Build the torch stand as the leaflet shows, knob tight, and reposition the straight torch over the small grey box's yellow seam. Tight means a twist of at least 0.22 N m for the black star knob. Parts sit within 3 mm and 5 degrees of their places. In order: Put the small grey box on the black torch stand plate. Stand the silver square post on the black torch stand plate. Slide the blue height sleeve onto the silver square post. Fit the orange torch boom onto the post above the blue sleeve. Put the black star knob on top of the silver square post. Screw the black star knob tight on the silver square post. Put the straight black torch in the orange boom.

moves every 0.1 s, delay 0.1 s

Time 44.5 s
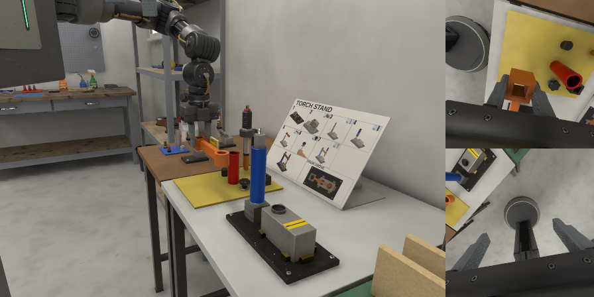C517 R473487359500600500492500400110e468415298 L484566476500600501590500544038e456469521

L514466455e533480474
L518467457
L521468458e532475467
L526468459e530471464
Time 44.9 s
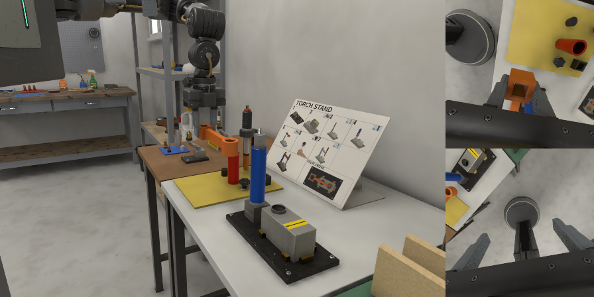C517 R473487359500600500492500400110e468415298 L491553459500600501590500544038e470461509

L530469461e527473464
L534473465e523473464
L538475467499500499500e520472463
L541478470e518478463
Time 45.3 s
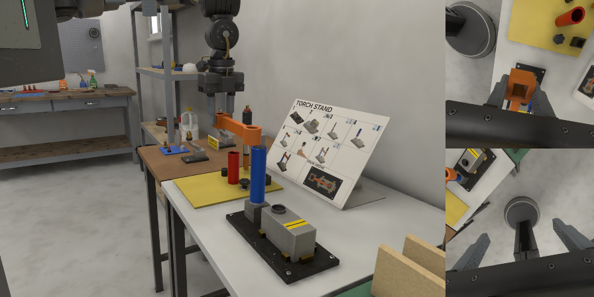C517 R473487359500600500492500400110e468415298 L504542444499600501590500544038e480449494

L543482473e517487464
L540488479e515494468
L535495485
L526501491
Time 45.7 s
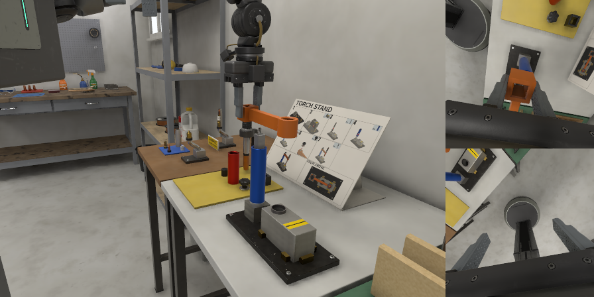C517 R473487359500600500492500400110e468415298 L520537435500600500590500544038e486446480

L516505495
L508505498
L502503500
L500500500499500499500
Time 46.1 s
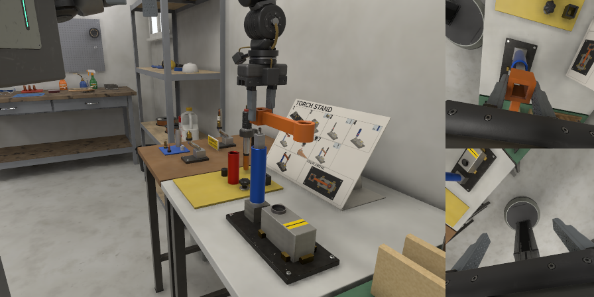C517 R473487359500600500492500400110e468415298 L525539434500600500590500544038e488447477

hold
hold
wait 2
L499500500
L499502499
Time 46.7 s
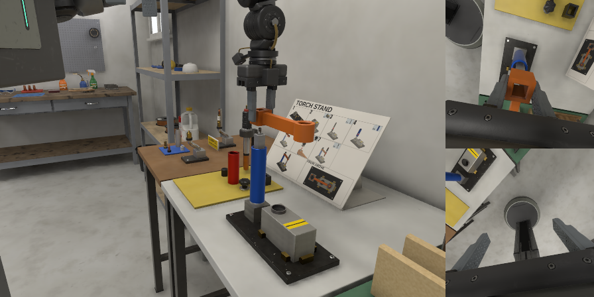C517 R473487359500600500492500400110e468415298 L525539434500600500590500544038e488447477

L499505499499501500500
L500505499
L500505499
L500505499
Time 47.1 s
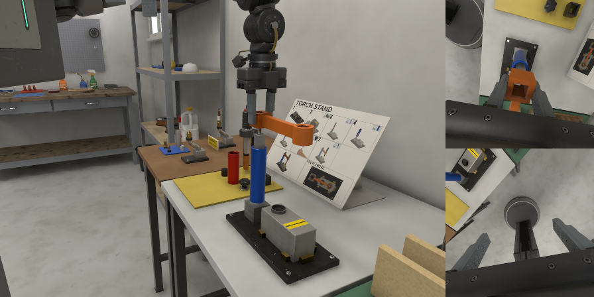C517 R473487359500600500492500400110e468415298 L525541433500600500590500543038e488449477

L499505500
L499505500
L499505500
L500505500
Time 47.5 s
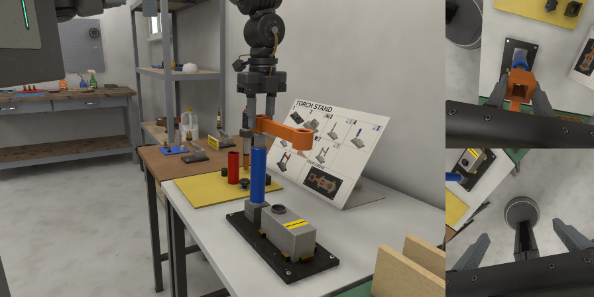C517 R473487359500600500492500400110e468415298 L524544433500600500590500543038e489451477

L500505499
L500505499
L499505499
L499505500
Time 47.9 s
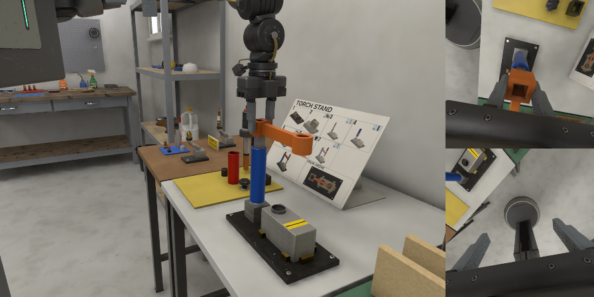C517 R473487359500600500492500400110e468415298 L525546433500600500590500543038e489452477

L499505500
L500505500
L500505500
L500505499
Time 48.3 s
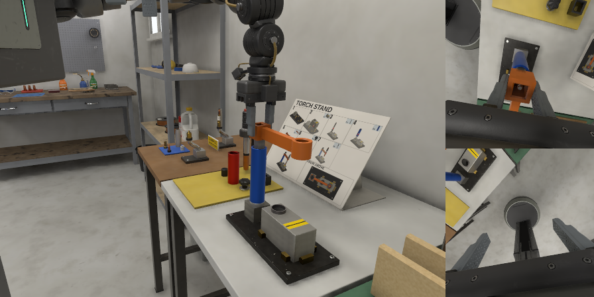C517 R473487359500600500492500400110e468415298 L524549433500600500590500543038e489454477

L500505499
L500505500
L499505500
L499505500
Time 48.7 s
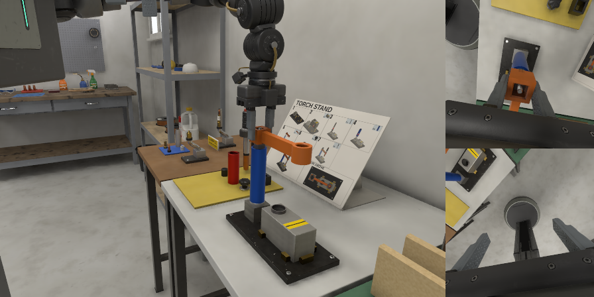C517 R473487359500600500492500400110e468415298 L525551433500600500590500543038e490456477

L500505499
L500505500
L500505500
L499505500
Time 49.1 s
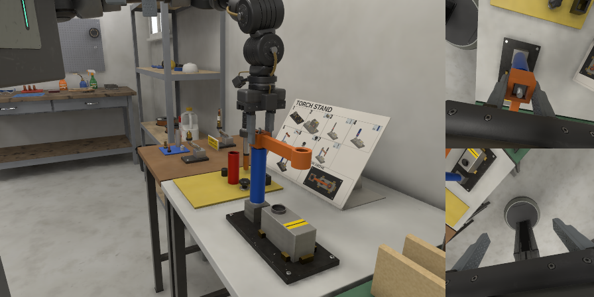C517 R473487359500600500492500400110e468415298 L525554433500600500590500543038e490457476

hold
hold
hold
hold
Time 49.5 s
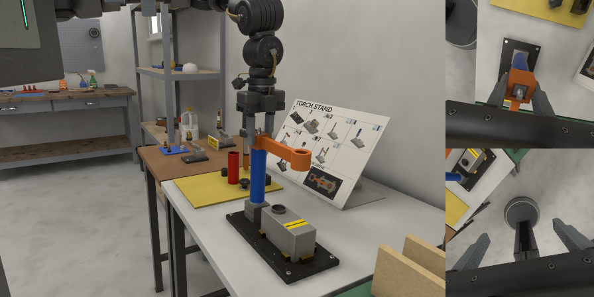C517 R473487359500600500492500400110e468415298 L525554433500600500590500543038e490457476

L500499500
hold
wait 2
L500500500500500500520
hold
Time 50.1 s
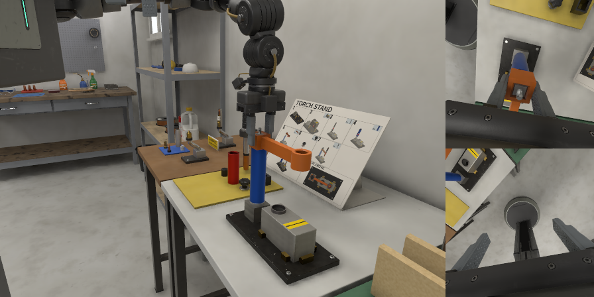C517 R473487359500600500492500400110e468415298 L525554433500600500590500543038e490457476

hold
hold
L500499500
L499493500
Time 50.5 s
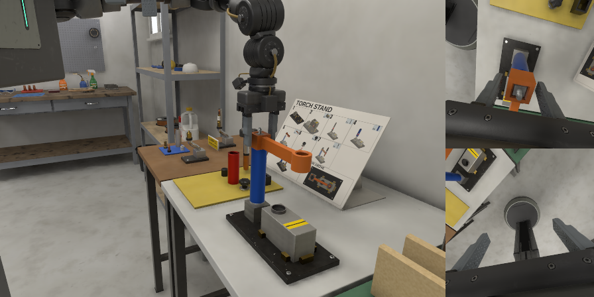C517 R473487359500600500492500400110e468415298 L525554433500600500590500543058e490457476

L499484500
L499474500
L500469502
L500473507
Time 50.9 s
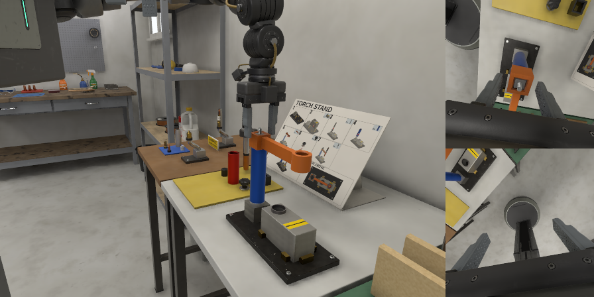C517 R473487359500600500492500400110e468415298 L524545434500600499590500543058e489452478

L499484515501499501500
L499497525502499501500
L499510533503499502494
L499523540504498502500
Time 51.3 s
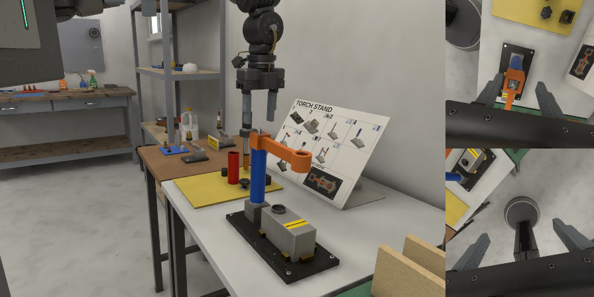C517 R473487359500600500492500400110e468415298 L524543443499600502590500544055e486450483

L498532543504498502500
L498537542504498502500
L497540539505498503500
L497542537505498502500
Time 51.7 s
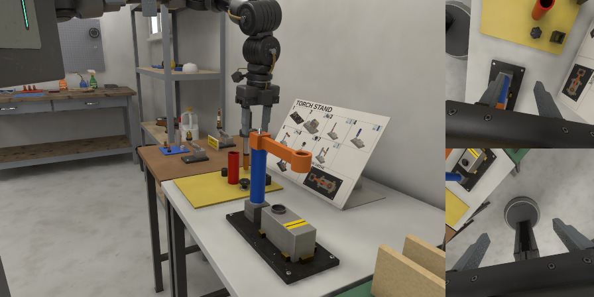C517 R473487359500600500492500400110e468415298 L523557459495600507589501546052e485458488

L497545535505498502500
L497545532505498502500
L496547530505499502500e501534498
L496546527504499501500e499535499
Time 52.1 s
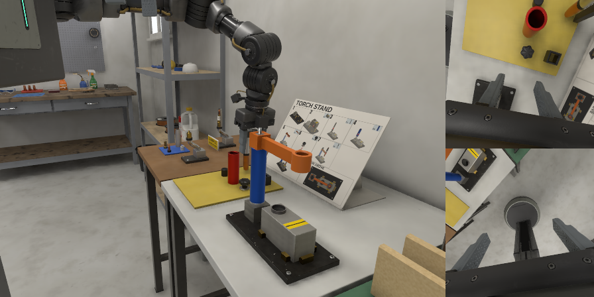C517 R473487359500600500492500400110e468415298 L522575473491599514587501549052e486471488

L496543522504499501500
L496537516503499501500
L496531510
L498521506501499500500
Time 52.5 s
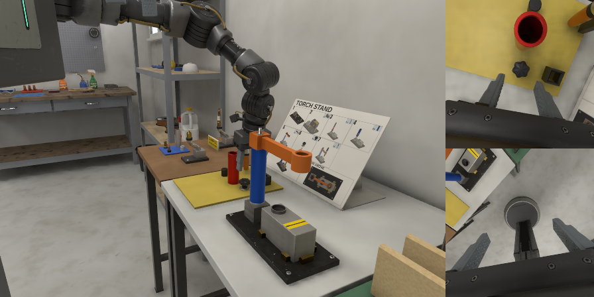C517 R473487359500600500492500400110e468415298 L521591480489598518587501550052e485482485

L499513503
hold
L499502500
L500500500
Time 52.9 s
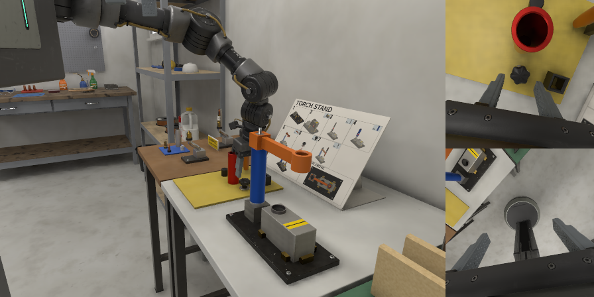C517 R473487359500600500492500400110e468415298 L520595481489598518586500550052e485485484

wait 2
L499504501
L499512502e496512500
L498518503e495518499
L498519504
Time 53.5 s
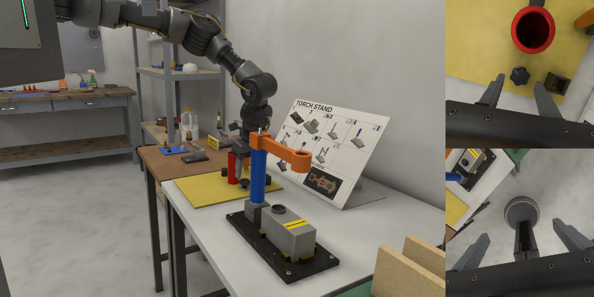C517 R473487359500600500492500400110e468415298 L520598481489598518586500550052e485489484

L498517503
L499513502
L499508501
hold
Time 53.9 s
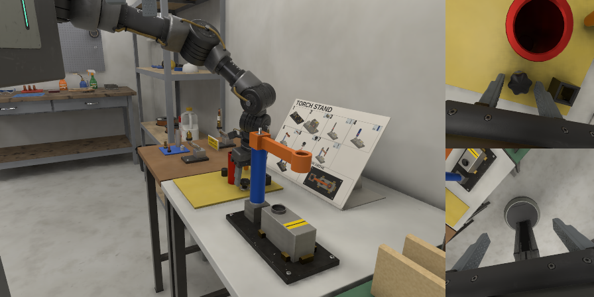C517 R473487359500600500492500400110e468415298 L519604482489598518586500550052e484494482

hold
hold
L500499500500500499460
L500500500500500499460
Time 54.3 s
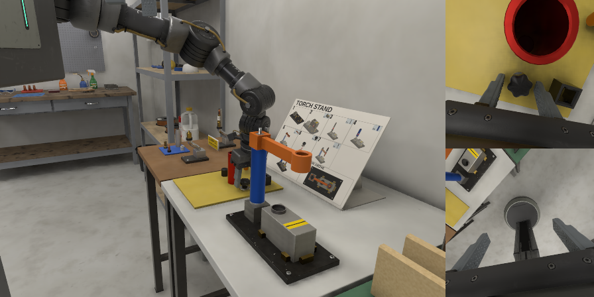C517 R473487359500600500492500400110e468415298 L519604483490598518586500550052e484494483

L500500500500500500460
L500500500500500500461
hold
hold
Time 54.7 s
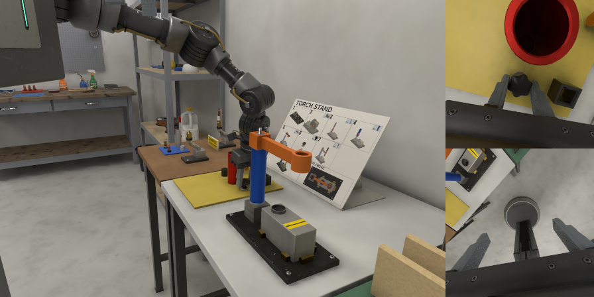C517 R473487359500600500492500400110e468415298 L519604483490598518586499550036e484494483

L500497499
L501490498
L502480496500496499500
L503469493499486497500
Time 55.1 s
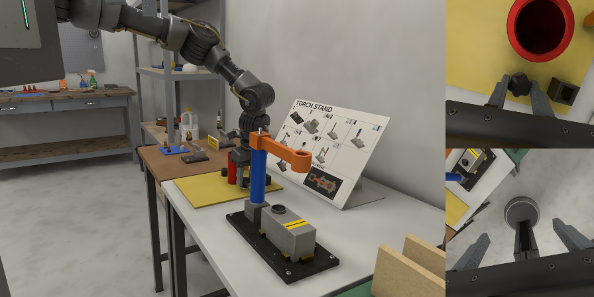C517 R473487359500600500492500400110e468415298 L520601482490598518586499552036e484491484

L503463490499475495500
L504461488499466494500
L504462487498462493500
L504463486498460493500
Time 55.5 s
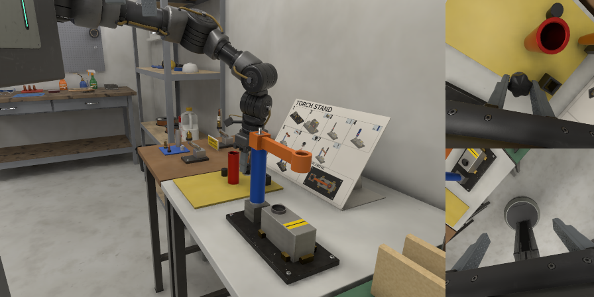C517 R473487359500600500492500400110e468415298 L521586477492599512557494582036e482483492

L504463485498458494500
L503464483497458495500e496481510
L503464482497458496500e499476506
L502464480497458496500e501474504
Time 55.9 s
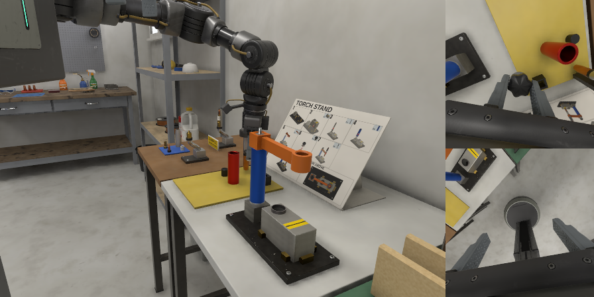C517 R473487359500600500492500400110e468415298 L523571471495600505502495600036e480475496

L503464479496458497500e500472503
L502465478496457498500e500474502
L502467477495458499500e499476501
L502467475495458499500e499480500
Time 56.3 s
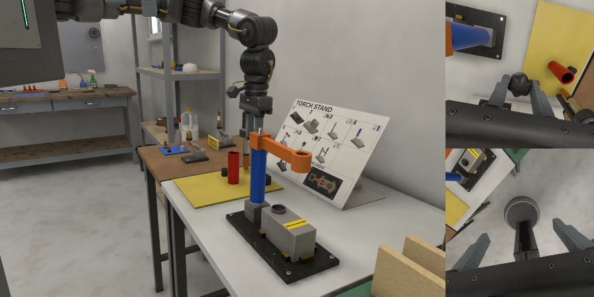C517 R473487359500600500492500400110e468415298 L524557462498600498447501585036e480465497

L502468474495458500500e500480498
L502468473495458501500e501481496
L501470472494458502500e500481497
L501472470494458503500e501485496
